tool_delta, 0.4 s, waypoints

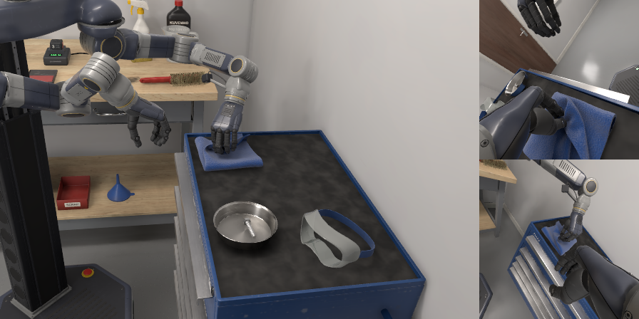R -188 612 1044, 0 100 0, 81 0 59, 29, tips 15 25 125, 21 68 125, 4 69 125, -12 69 121, -27 70 109. L -3 705 1185, -1 100 1, 34 0 94, 0, tips 14 -38 126, 21 -53 126, 5 -53 126, -12 -47 122, -28 -49 109. Camera 740, 4 53 85, 100 -8 0

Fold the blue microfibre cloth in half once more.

R500500500t500499500i500501500m500500500r500500500l500500500 L506502494500500480499t506456475i498524488m500513493r500500500l500500500
